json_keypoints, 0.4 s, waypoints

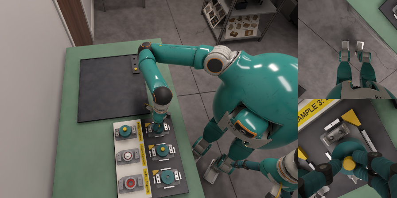R 324 -310 75, 6 1 -100, -94 -33 -6, 14, tips 0 -16 145, 12 14 146, -12 15 146. L 363 85 306, 0 0 -100, 0 -100 0, 126, tips 0 75 145, 12 -74 147, -12 -74 147. Base. Camera 646 -100 916, -41 -34 -85, -64 76 1
{"right": {"points": [317.1, -311.4, 195.0, 340.2, -304.3, 76.3, 308.6, -315.2, 74.2], "thumb": [0.0, -15.8, 145.4], "index": [11.5, 14.4, 146.3], "middle": [-11.5, 15.2, 146.2]}, "left": {"points": [362.8, 84.7, 426.4, 362.8, 11.8, 306.3, 362.9, 157.9, 306.6], "thumb": [0.0, 75.1, 145.4], "index": [11.5, -74.0, 146.6], "middle": [-11.5, -74.0, 146.6]}, "base": [0.0, 0.0, 0.000]}

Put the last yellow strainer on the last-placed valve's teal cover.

{"right": {"points": [305.8, -328.6, 215.0, 332.9, -320.1, 96.6, 293.6, -333.7, 93.9], "thumb": [0.0, -20.3, 145.4], "index": [11.5, 18.5, 146.3], "middle": [-11.5, 18.7, 146.3]}, "left": {"points": [362.5, 84.8, 427.0, 362.6, 11.9, 306.9, 362.7, 158.0, 307.1]}}
